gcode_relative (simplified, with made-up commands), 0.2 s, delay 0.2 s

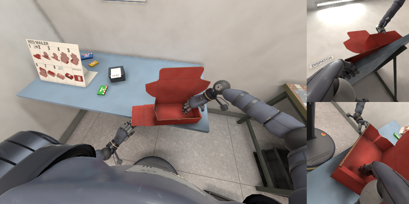R 505 -156 825, 4 -13 -99, -29 95 -13, 96, tips 15 -12 123, 21 106 124, 4 106 126, -12 107 121, -28 104 102. L 333 207 724, 79 -42 -44, -39 21 -90, 64, tips 15 -8 124, 21 -86 125, 4 -87 125, -13 -87 122, -28 -89 109. Base. Camera 118 17 1406, 56 14 -82, 24 -97 0

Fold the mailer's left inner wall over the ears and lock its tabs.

T2 G91 G1 X0.1 Y0.5 Z1.7 A0.0 B0.0 C0.0 S64.3
T2 M100 (little) -0.1 1.2 -0.3
